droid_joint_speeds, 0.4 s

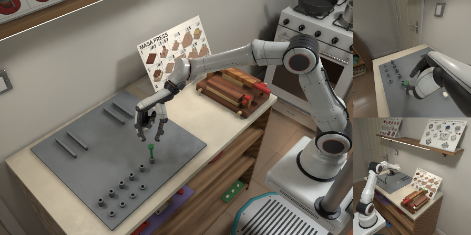R joints -25 27 92 45 57 -60, 558 454 142, -41 40 -82, 70 71 0, 16, tips 21 40 177, 22 93 178, 9 62 105, -14 57 94, -31 56 85. Torso joints 480. Base. Camera -102 957 1070, 51 -49 -71, -69 -72 1

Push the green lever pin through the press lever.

[-0.01, 0.00, 0.02, 0.02, -0.02, -0.02, 0.88, 0.000, 0.000, 0.000, 0.000, 0.000, 0.000, 0.000, 0.000, 0.000, 0.000, 0.000, 0.000, 0.000, 0.000, 0.000, 0.000, 0.000, 0.000, 0.000]
